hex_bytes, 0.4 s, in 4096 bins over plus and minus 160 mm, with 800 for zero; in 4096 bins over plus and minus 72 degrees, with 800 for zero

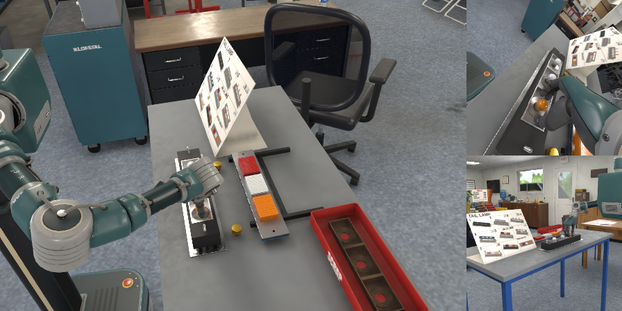R -133 766 748, 1 100 -1, -22 1 98, 42, tips 15 18 124, 24 76 125, 6 75 125, -10 41 62, -22 40 56. Base. Camera 828, -3 62 79, 100 5 0

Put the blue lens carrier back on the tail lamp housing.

7EF80C6B87FE80380E7EB8057B88007F483F80080D84C8008018018228077FF825800800800
